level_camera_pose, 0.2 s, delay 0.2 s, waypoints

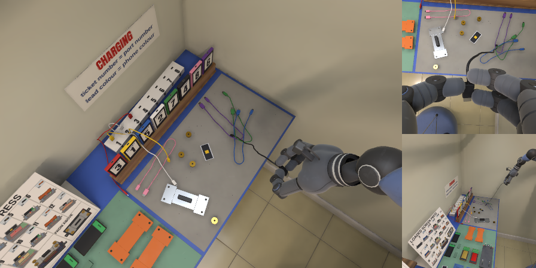R 207 646 154, -33 92 23, 59 0 81, 5, tips 0 -17 159, 15 7 161, -15 15 160. Base. Camera 1880, 1 94 35, 100 -1 0
R552661289467592523559500581005t500500500i500500500m500500500 B500500500

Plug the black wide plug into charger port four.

R551657289467591524559500581000t500508496i500493496m500494497
